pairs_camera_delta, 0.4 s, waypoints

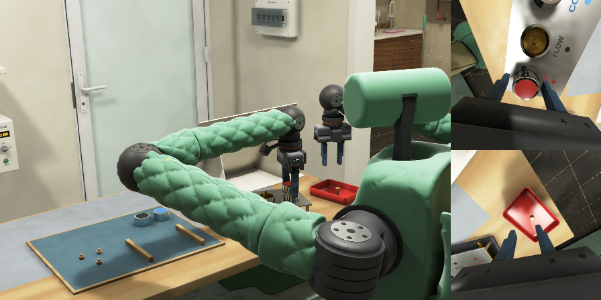R 345 36 1970, 3 96 29, 98 -8 17, 40. L 192 115 1800, 4 96 29, -23 -27 94, 66. Camera 737, -3 -96 -29

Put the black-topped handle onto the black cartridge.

R: position x=+0 y=+0 z=+0 | L: position x=-6 y=-38 z=-12
